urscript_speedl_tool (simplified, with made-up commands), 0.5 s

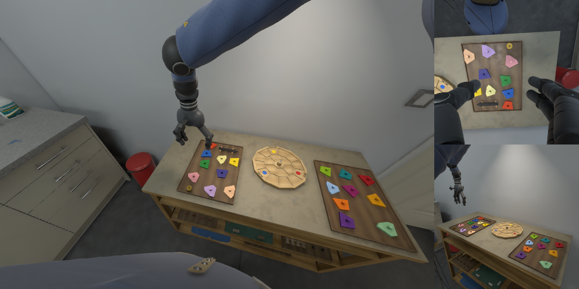R -101 446 465, 0 100 0, -94 0 35, 95, tips 0 -64 177, 15 53 178, -15 53 178. Base. Camera 703, 0 70 71, 100 0 0

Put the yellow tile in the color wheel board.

speedl(in_tool([-0.097, -0.097, 0.082, 0.00, 0.00, 0.00]), a=5)
rq_move(161)
set_thumb([0.000, 0.032, 0.000])
set_index([0.000, -0.036, 0.000])
set_middle([0.000, -0.036, 0.000])
set_base([0.000, 0.000, 0.000])
